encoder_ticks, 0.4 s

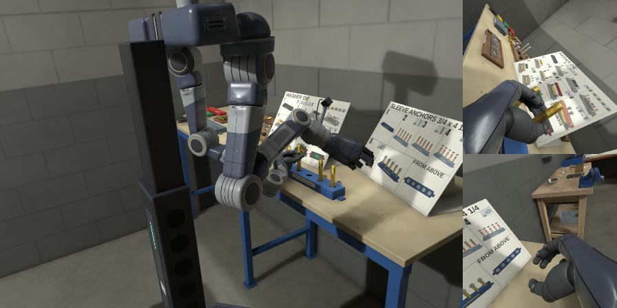R joints -33 -14 14 119 133 76 -56, 438 -261 188, 74 4 -67, 5 -100 0, 25, tips 15 27 124, 24 67 126, 7 67 125, -10 40 66, -21 39 59. L joints -44 10 -18 51 94 95 30, 454 60 99, 100 -4 3, -4 -100 -2, 9, tips 15 -35 124, 23 -60 125, 6 -59 125, -10 -43 56, -22 -42 51. Torso joints 745. Base. Camera -346 -904 595, 43 83 -35, 87 -49 -8
1677,1887,2202,3399,3559,2915,1411,25,15,27,124,24,67,126,7,67,125,-10,40,66,-21,39,59,1543,2162,1849,2627,3115,3131,2386,9,15,-35,124,23,-60,125,6,-59,125,-10,-43,56,-22,-42,51,745,0,0,2048

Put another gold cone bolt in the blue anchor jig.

1677,1887,2202,3399,3559,2914,1411,25,15,27,124,24,66,126,7,67,125,-10,40,66,-21,39,59,1537,2171,1848,2599,3122,3133,2406,0,17,-48,120,22,-53,123,6,-53,122,-11,-42,56,-22,-42,51,745,0,0,2048
